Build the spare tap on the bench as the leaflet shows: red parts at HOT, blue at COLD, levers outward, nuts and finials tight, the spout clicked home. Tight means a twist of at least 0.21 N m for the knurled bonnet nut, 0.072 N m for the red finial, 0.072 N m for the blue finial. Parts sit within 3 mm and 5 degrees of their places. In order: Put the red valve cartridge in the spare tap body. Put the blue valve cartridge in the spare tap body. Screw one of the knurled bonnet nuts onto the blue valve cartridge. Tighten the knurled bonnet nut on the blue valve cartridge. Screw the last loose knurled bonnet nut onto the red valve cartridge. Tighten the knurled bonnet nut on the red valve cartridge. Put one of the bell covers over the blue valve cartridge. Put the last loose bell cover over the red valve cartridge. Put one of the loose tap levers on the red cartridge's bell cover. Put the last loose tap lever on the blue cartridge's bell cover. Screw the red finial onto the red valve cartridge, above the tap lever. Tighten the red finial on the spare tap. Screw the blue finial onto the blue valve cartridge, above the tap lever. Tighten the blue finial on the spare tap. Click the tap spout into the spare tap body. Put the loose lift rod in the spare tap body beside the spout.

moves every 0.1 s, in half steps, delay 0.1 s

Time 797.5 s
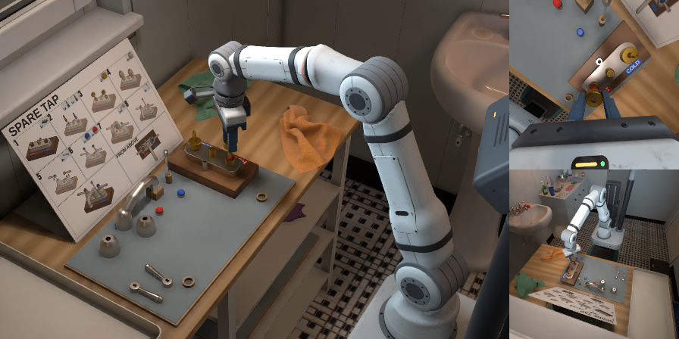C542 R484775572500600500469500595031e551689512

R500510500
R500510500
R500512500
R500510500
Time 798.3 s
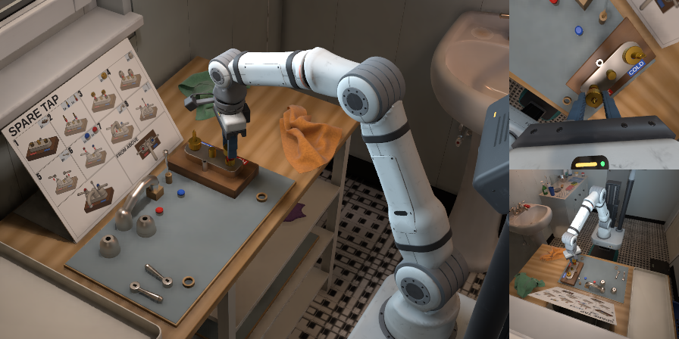C542 R484779572499600500469500595031e550690513

R500510498
R500510500
R500510500
R500512500
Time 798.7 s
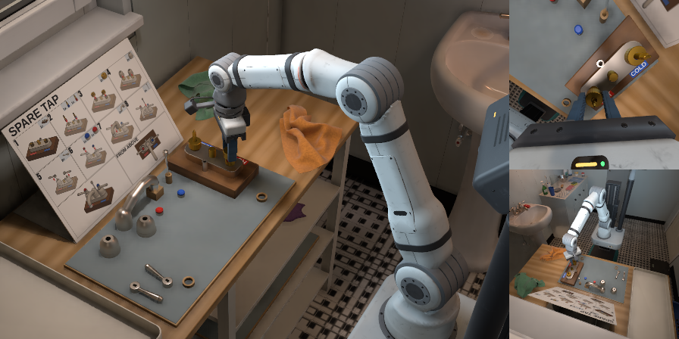C542 R484782572500600500469500595031e550690514

R500510500
R500510500
R500510500
R500506500
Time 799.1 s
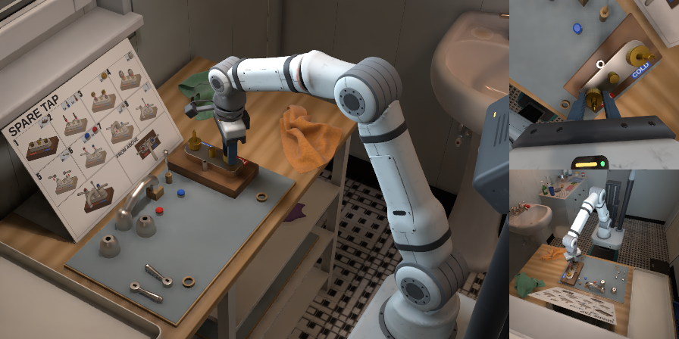C542 R484784572500600500469500595031e549691514

hold
hold
R500504500500544502500
R500504500500588502500
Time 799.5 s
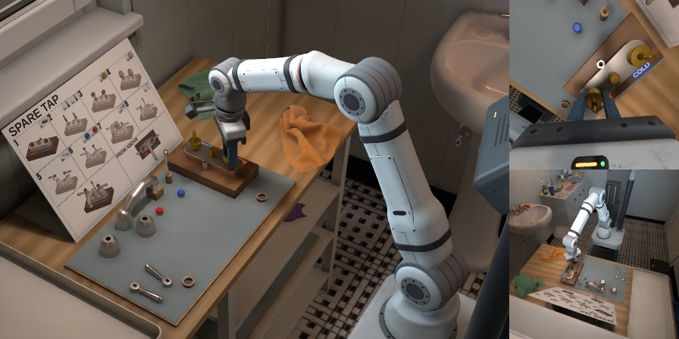C542 R484785572499600500472500596031e549691514

R500504500498610500500
R500504500498612500500
R500504500498612500500
R500504500498612500500
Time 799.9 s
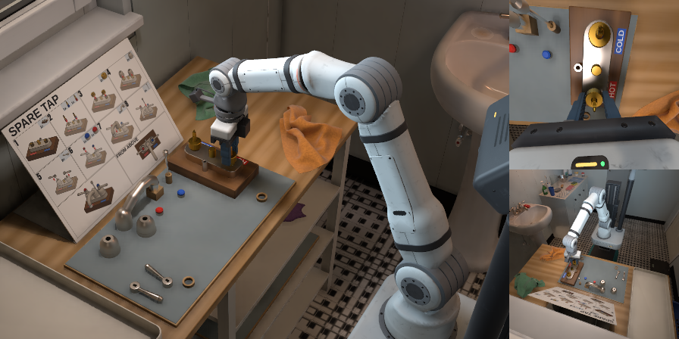C542 R484785572499600500546500589031e549691514

R500504500498612500500
R500504500498612502500
R500504500498612502500
R500504500498612502500
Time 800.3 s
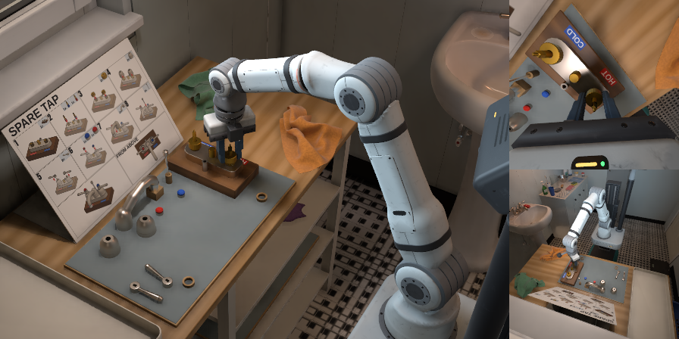C542 R484785572499600500596500529031e549691514

R500504500498612502500
R498504500498612502500
R498504500500612502500
R498504500500610500500
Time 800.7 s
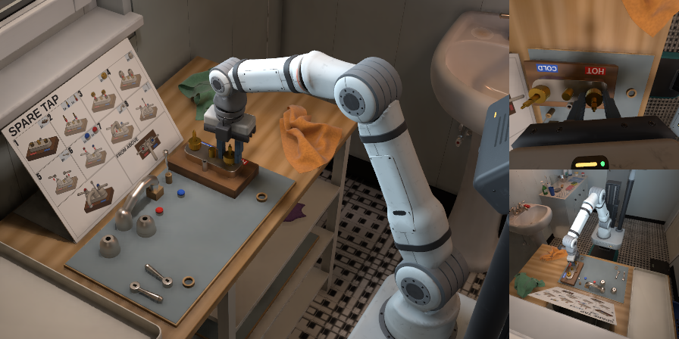C542 R484785572499600500588500452031e549691515

R498504500500610502500
R498504500500612502500
R498504500498612502500
R498502500500612500500
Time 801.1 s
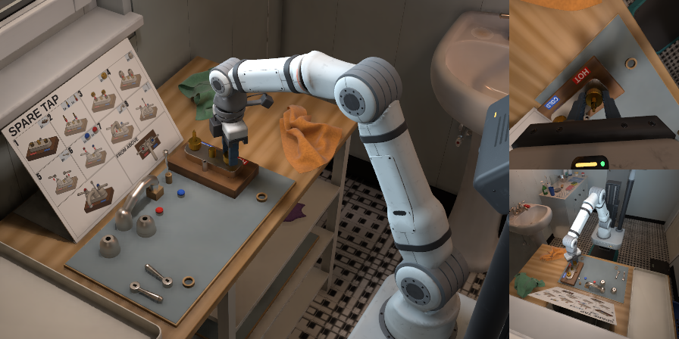C542 R484785572499600500528500404031e549691514

R498502500500612500500
R498500500498606502515
R498500500500568502508
R498500500500526500500
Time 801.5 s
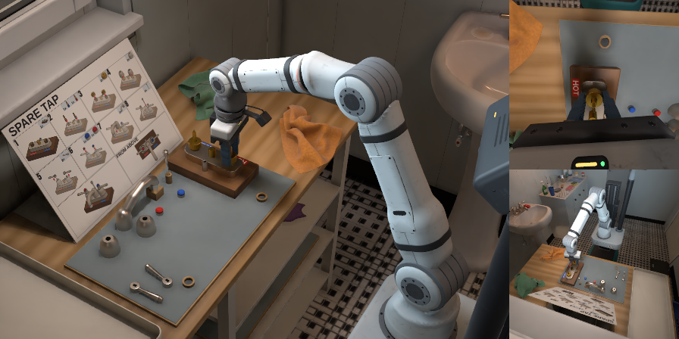C542 R484785572499600500455499411031e549691514

hold
R500500500500494500500
R500500500500456500500
R500500500500412500500
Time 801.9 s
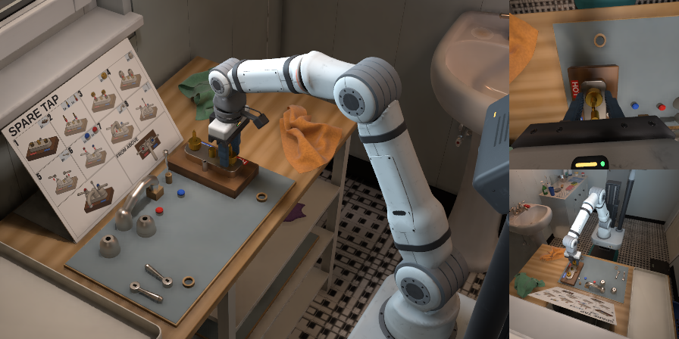C542 R484785572499600500455500411039e549691514

R500500500500390500500
R502498500500386500500
R500498500500386500500
R500500500500386500500
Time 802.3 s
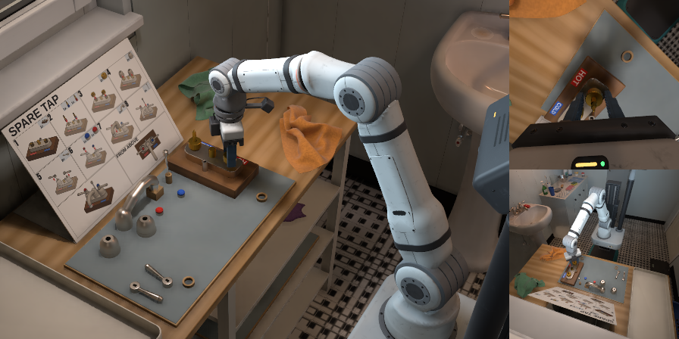C542 R484785572499600500530500405039e549691514

R500500500500386500500
R500500500500386500500
R500500500502386500500
R500500500502386500500
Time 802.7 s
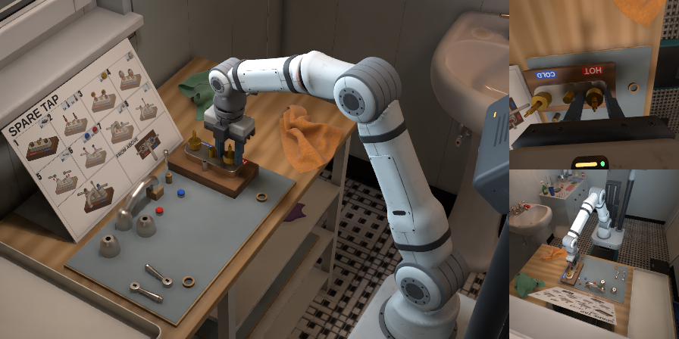C542 R484785572499600500590501457039e549691515

R500498500500384500500
R500498500500384500500
R500500500500386500500
R502500500502386500500
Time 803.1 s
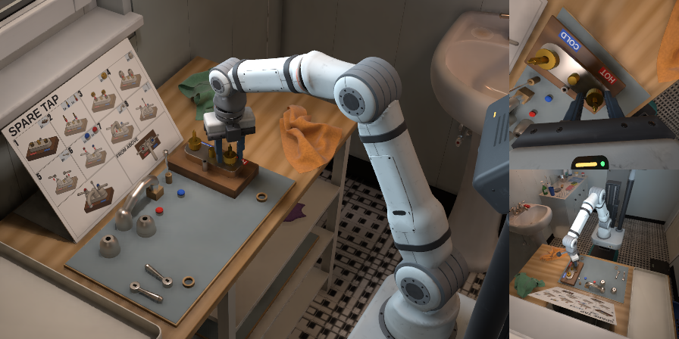C542 R484785572499600500593501537039e549691514

R502500500502386500500
R500500500500386500500
R500500500500386498500
R500500500502386500500
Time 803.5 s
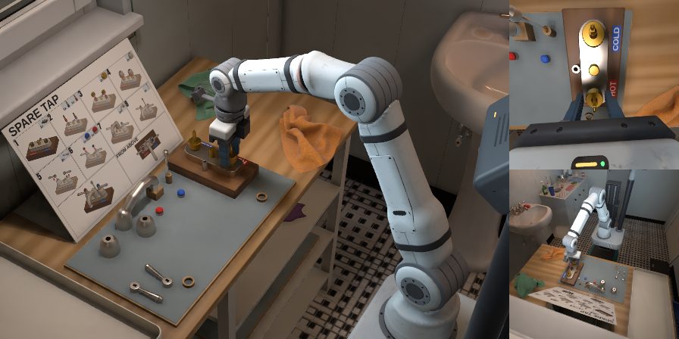C542 R484785572499600500536501593039e549691514

R500500500502386500500
R500498500502386500500
R500500500500386500500
R500500498500386500500
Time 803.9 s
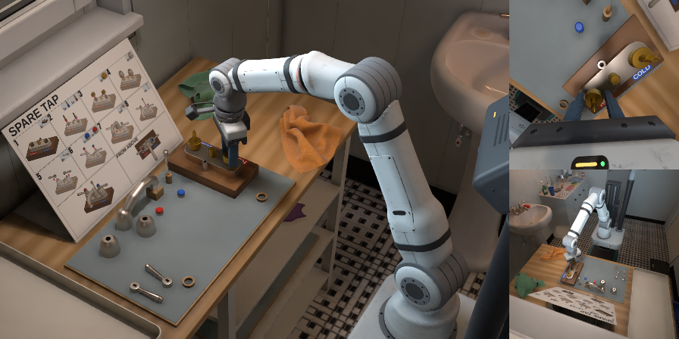C542 R484785572499600500456499590039e549691514

R500500500502386500500
R500500500502386500500
R502498500502386500500
R500500500500392500500
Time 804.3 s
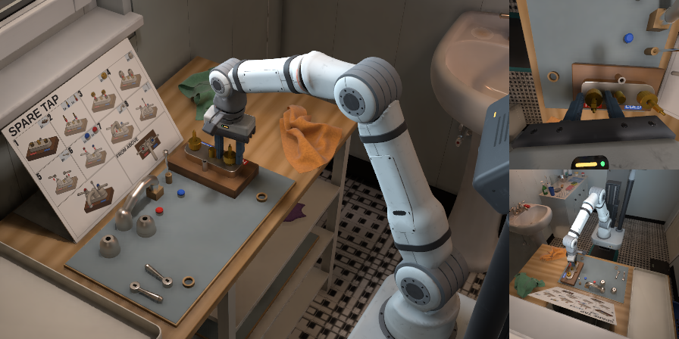C542 R484785572499600500404499529039e549691514

R500500500500430500500
hold
hold
hold
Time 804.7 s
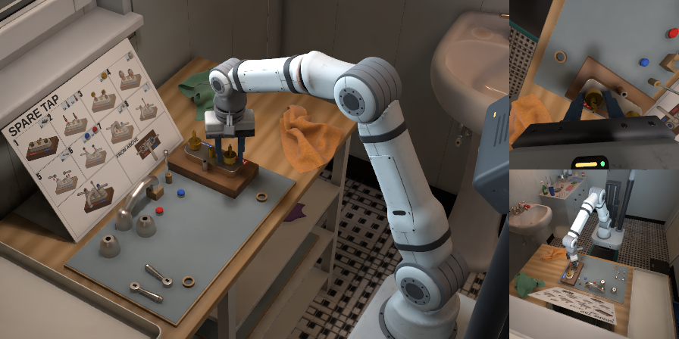C542 R484785572499600500401499488039e549691514

R500498500500454500500
R500498500502416500480
R500500500502434500500
R500500500500474500500
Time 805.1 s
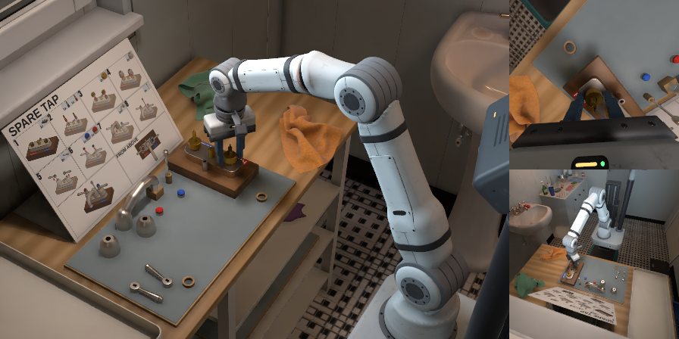C542 R484785572499600500413499452032e549691514

hold
R500500500500508500500
R500500500500546500500
R500500500498588500500
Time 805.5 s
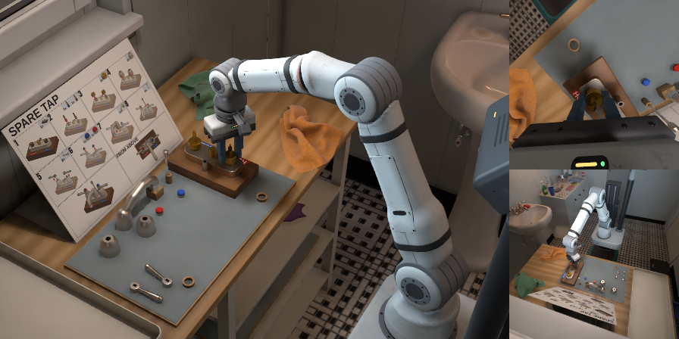C542 R484785572499600500411499454031e549691514

R500500500498610500500
R500500500498614500500
R498500500500614500500
R498500500500614500500
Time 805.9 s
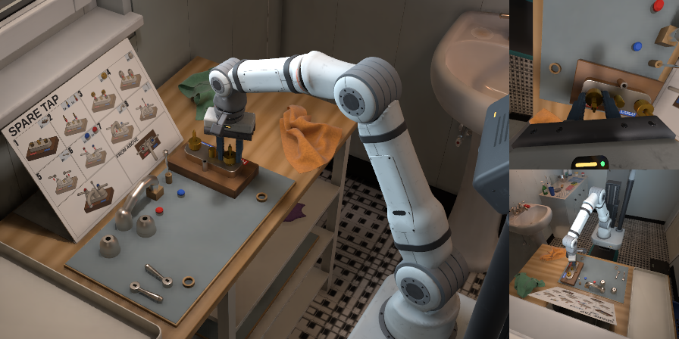C542 R484785572499600500404500530031e549691514

R498500500500614502500
R498500500500614502500
R498500500498614502500
R498500500498614502500
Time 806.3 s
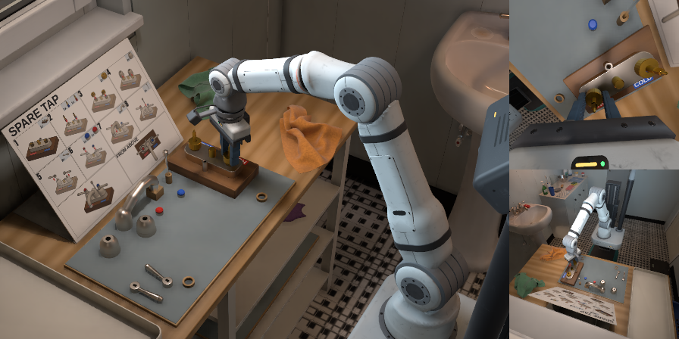C542 R484785572500600500456500590031e549691514

R498500500500614500500
R498500500500614500500
R498500500498616502500
R498500500498616502500
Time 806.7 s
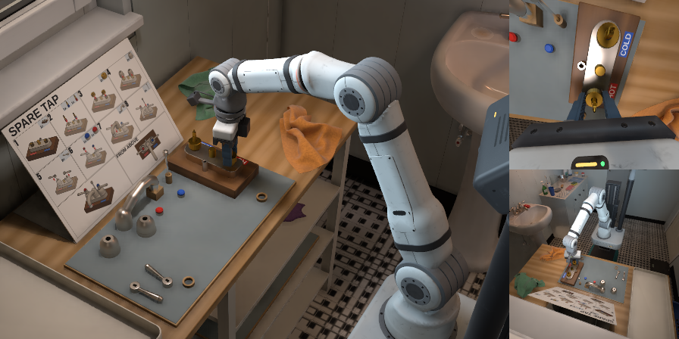C542 R484785572500600500546500589031e549691514

R498500500500614502500
R498500500498614502500
R498500500498614502500
R498500500498614502500
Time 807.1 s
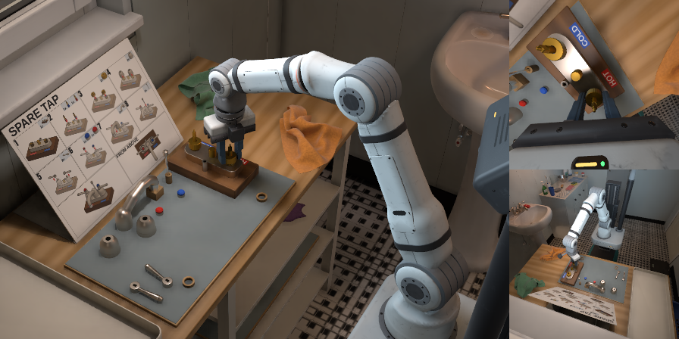C542 R484785572500600500593500537031e549691514

R498500500500614502500
R498500500500614502500
R498500500500614502500
R498500500500616502500
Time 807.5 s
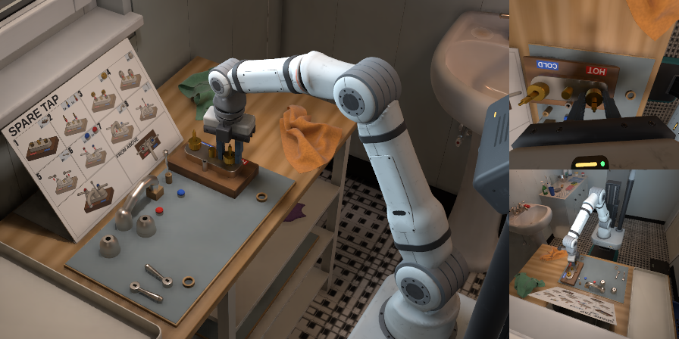C542 R484785572500600500585500448031e549691515

R500500500500616502500
R500500500500614502500
R500500500500614502500
R500500500500614502500
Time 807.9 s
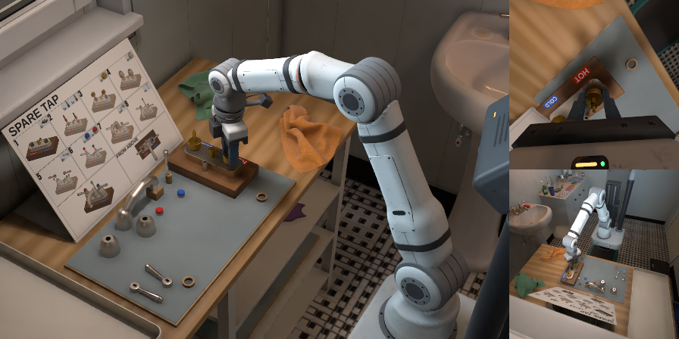C542 R484785572500600500530500405031e549691515

R500500500500614502500
R500500500500608502514
R500500500500570500508
hold
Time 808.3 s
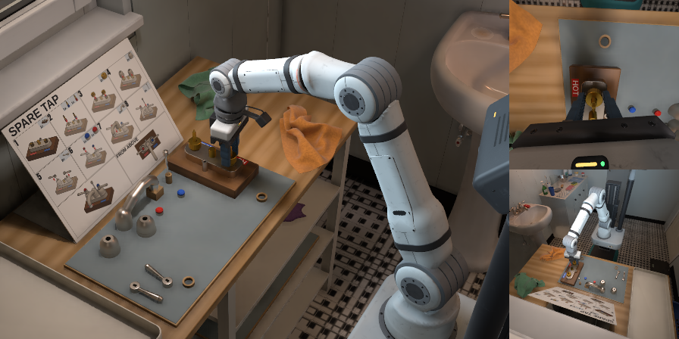C542 R484785572499600500454500411038e549691514

hold
hold
hold
R500500500500492500500
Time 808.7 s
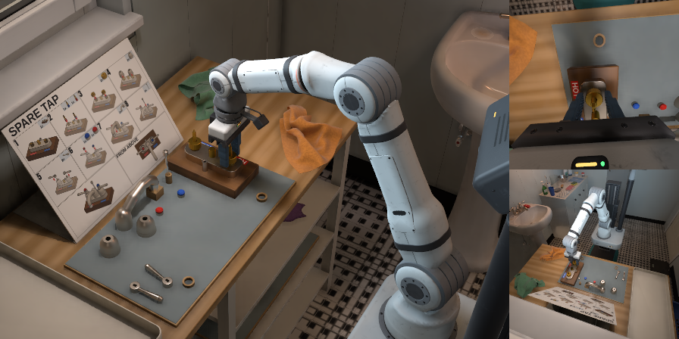C542 R484785572499600500450500413039e549691514

R500500500500454500500
R500500500500414500500
R500498500500392500500
R500498500500386500500
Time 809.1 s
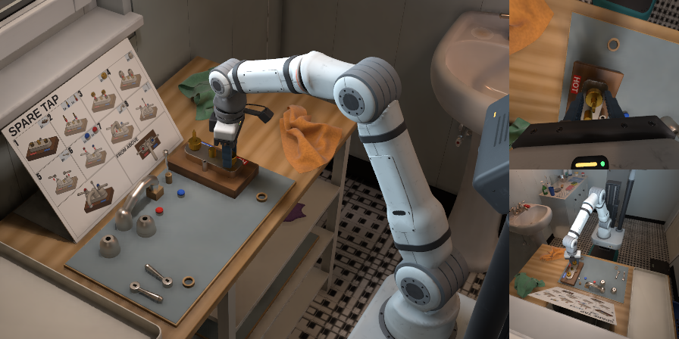C542 R484785572499600500489500401039e549691515

R500500500502384500500
R500500500502386500500
R500500500500386500500
R500500500500386500500
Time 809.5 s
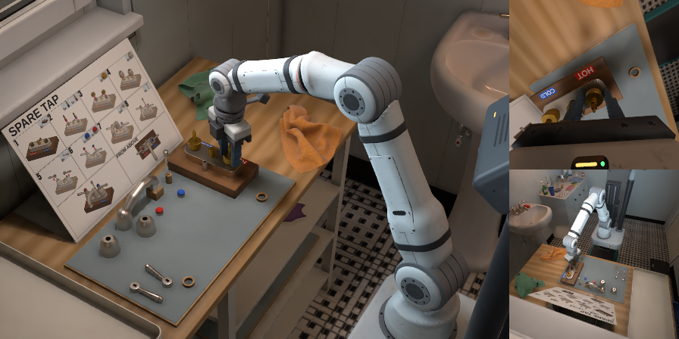C542 R484785572499600500566501425039e549691514

R500500500500386500500
R500498500500386500500
R500498500500386500500
R500500500502386500500
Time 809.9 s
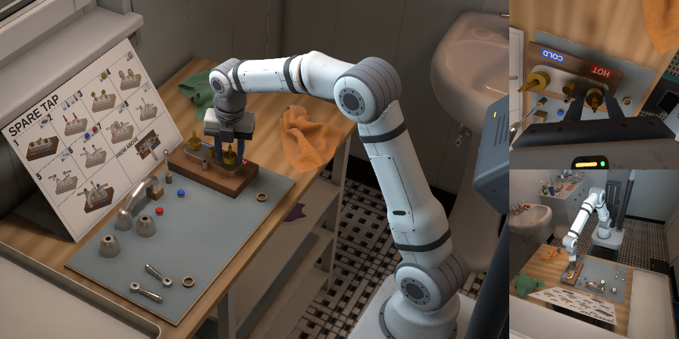C542 R484785572499600500600501497039e549691515

R502500500502386500500
R502500500502392500500
R500500500500430500500
hold
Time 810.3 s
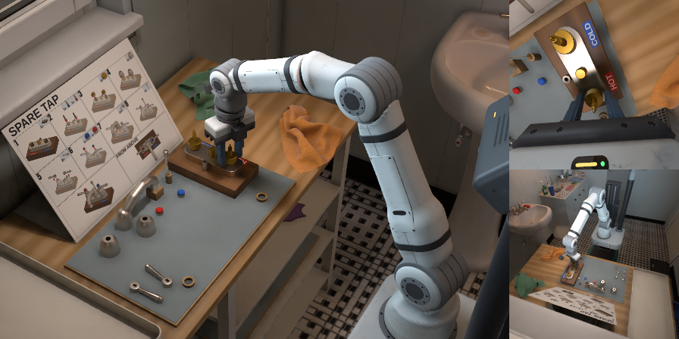C542 R484785572499600500572501570039e549691514

hold
hold
R500500500500454500500
R500500500502408500500
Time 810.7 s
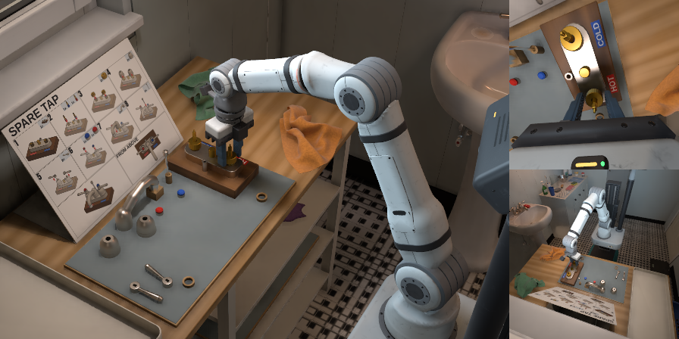C542 R484785572499600500569501573039e549691515

R500498500502388500500
R502498500502386500500
R500500500500386498500
R500500500502386498500
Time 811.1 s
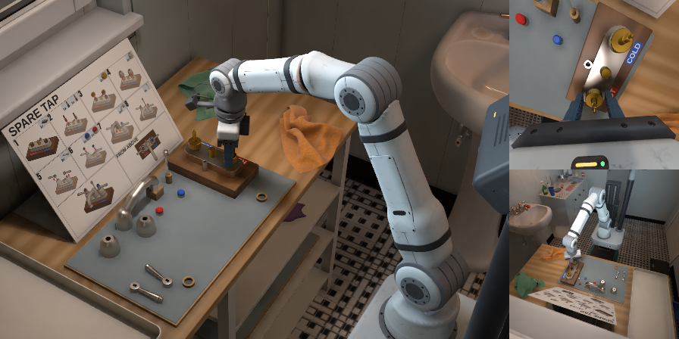C542 R484785572499600500495500600039e549691514

R500500500502386500500
R502500498500386500500
R500500500500386500500
R498500500500386500500
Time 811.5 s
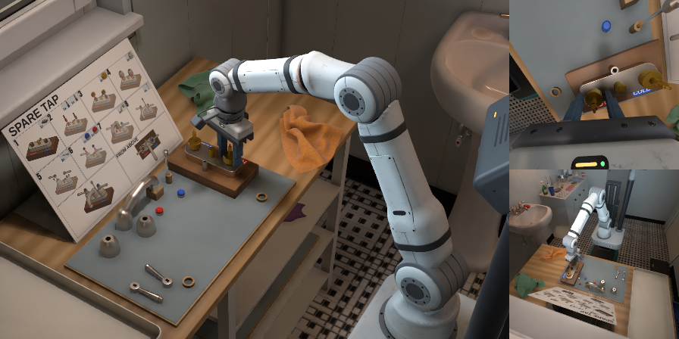C542 R484785572499600500424500565039e549691514

R500498500502386500500
R500498500502386500500
R500500500500386500500
R500500500500392500500
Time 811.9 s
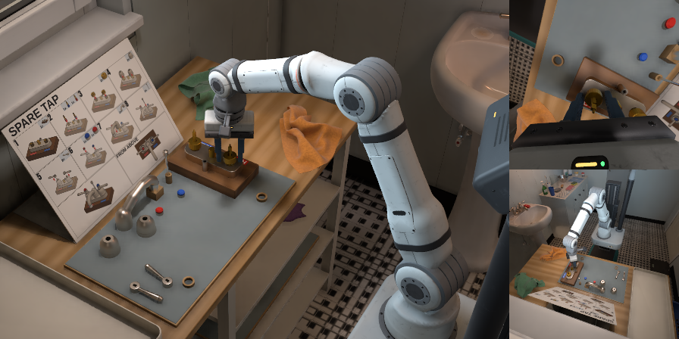C542 R484785572499600500401499488039e549691514

R500500500500430500500
hold
hold
R502500500500500500480
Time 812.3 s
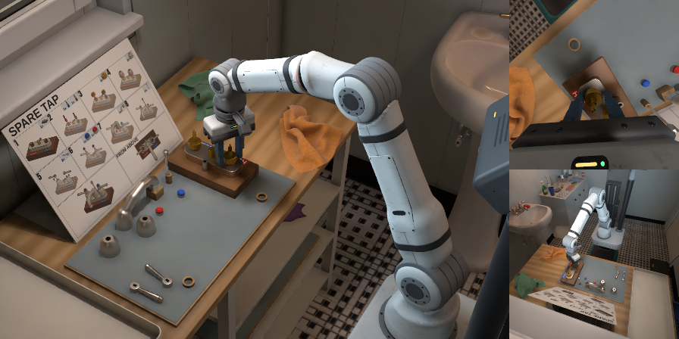C542 R484785572499600500414499450039e549691515

hold
hold
hold
R498500500500508500500
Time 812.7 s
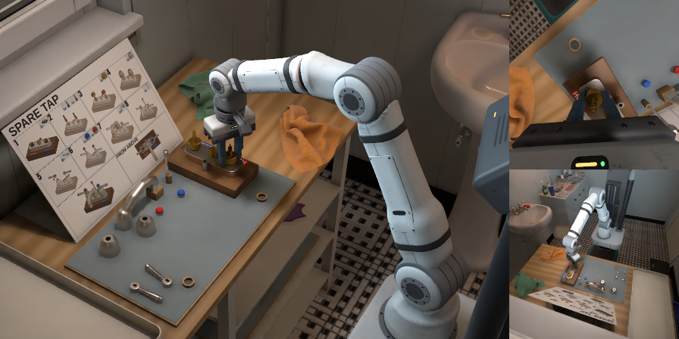C542 R484785572499600500414499449031e549691515

R498500500500546500500
R498500500500588502500
R500500500500610502500
R500500500500614500500
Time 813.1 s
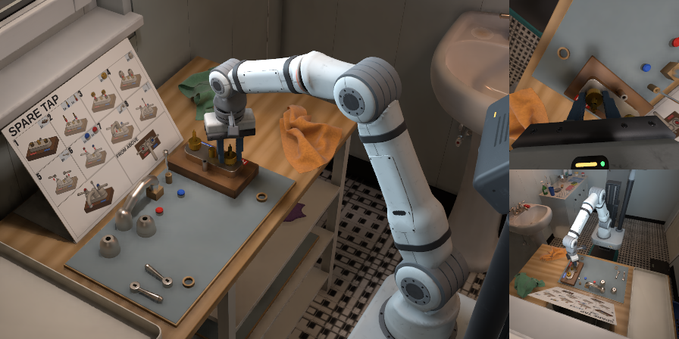C542 R484785572499600500400499499031e549691514

R500500500498614502500
R500500500498616502500
R500500500500616500500
R500500500500614500500
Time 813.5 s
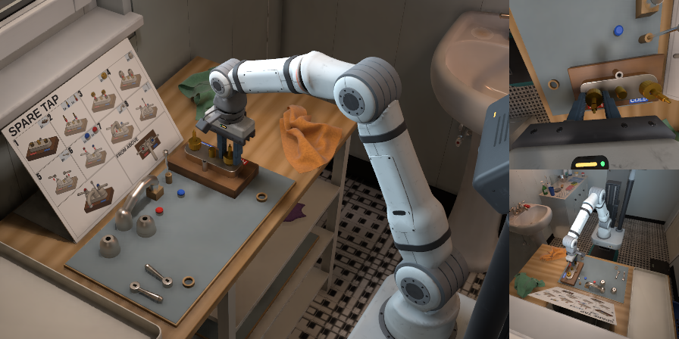C542 R484785572499600500424500565031e549691515

R500500500500614500500
R500500500500614502500
R500500500498614502500
R500500500498614502500
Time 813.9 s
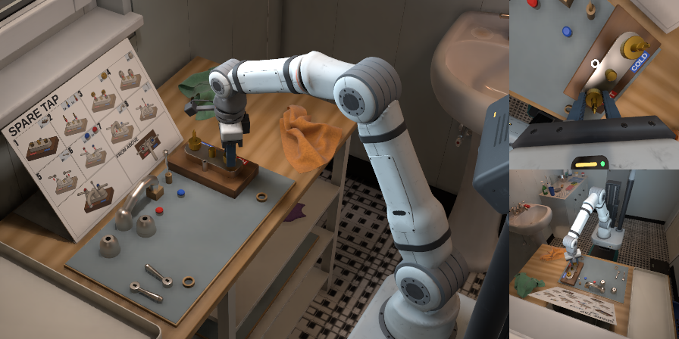C542 R484786572499600500496500600031e549691514

R500500500498614500500
R500500500498614500500
R500500500498616500500
R500500500498616500500
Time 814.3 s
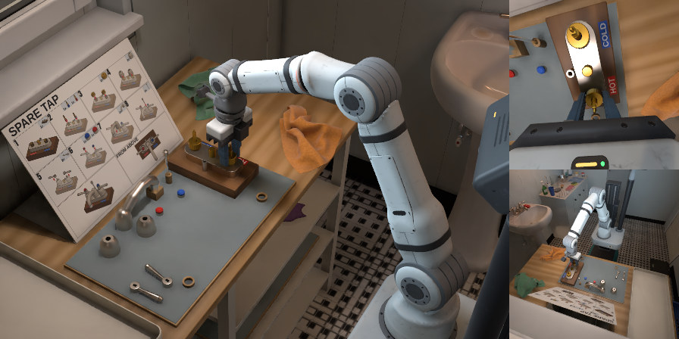C542 R484786572499600500570500571031e549691514

R500500500498614502500
R500500500498614502500
R498500500498614502500
R498500500498614502500
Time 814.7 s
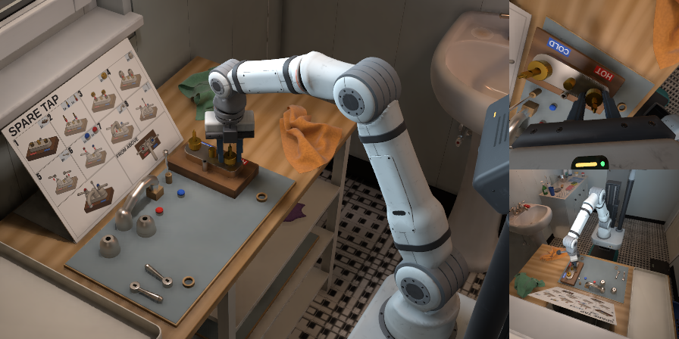C542 R484786572500600500600500497031e549691515

R498500500500614502500
R498500500500614502500
R498500500500616502500
R498500500500616502500
